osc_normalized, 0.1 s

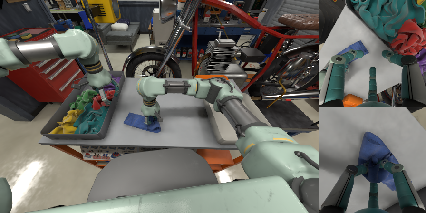R 435 -1 915, 0 1 -100, 7 100 1, 6, tips 0 -6 146, 11 7 145, -10 9 145. L 506 198 1047, 0 0 -100, 41 91 0, 50, tips 0 33 147, 28 -17 146, -28 -16 147. Base. Head -7 50. Camera 104 -8 1423, 64 -7 -77, -11 -99 0

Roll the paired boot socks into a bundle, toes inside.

[0.009, 0.023, -0.003, 0.000, 0.000, 0.000, 0.52, 0.000, 0.000, 0.000, 0.000, 0.000, 0.000, 0.000, 0.000, 0.000, 0.000, 0.000, 0.000, 0.000, 0.000, 0.000, 0.30, 0.000, 0.000, 0.000, 0.000, 0.000, 0.000, 0.000, 0.000, 0.000, 0.000, 0.000, 0.000, 0.000, 0.000]
